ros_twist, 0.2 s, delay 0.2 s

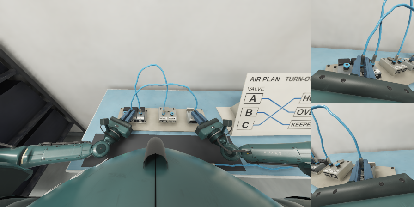R 425 -203 71, 91 41 -5, 41 -91 0, 10. L 432 123 72, 90 -44 -1, -44 -90 0, 10. Base. Head 0 48. Camera 106 1 498, 67 0 -74, 0 -100 0

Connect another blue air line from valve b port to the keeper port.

right_twist: {linear: {x: 0.005, y: 0.001, z: 0.000}, angular: {x: 0.00, y: 0.00, z: 0.00}}
right_gripper: {position: 0.000}
left_twist: {linear: {x: 0.000, y: 0.000, z: 0.015}, angular: {x: 0.00, y: 0.00, z: 0.00}}
left_gripper: {position: 0.000}
cmd_vel: {linear: {x: 0.000, y: 0.000}, angular: {z: 0.00}}
head: {pan: 0.00, tilt: 0.00}
